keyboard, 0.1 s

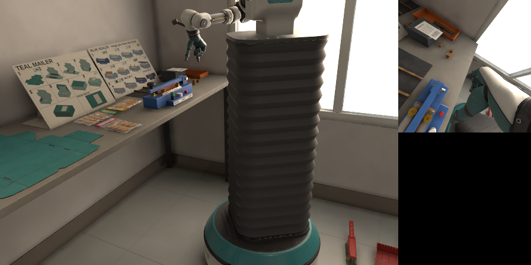R -47 305 1738, -21 97 -11, 51 21 83, 72, tips 15 -12 123, 15 105 124, 6 43 74, -10 40 66, -22 39 59. Base. Camera 1277, -2 38 92, 100 5 0

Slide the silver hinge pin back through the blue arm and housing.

esc
